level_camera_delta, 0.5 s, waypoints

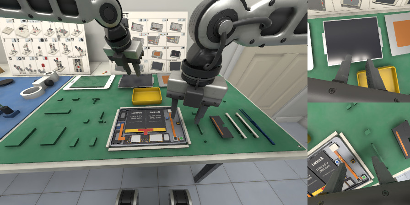R 89 222 193, 1 100 1, 95 0 -31, 55. L -81 181 390, 12 91 41, 96 0 -29, 30. Base. Head 0 41. Camera 259, 0 66 75, 100 0 0

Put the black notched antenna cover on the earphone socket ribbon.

R565496491500586500527 L500500500 B500500500
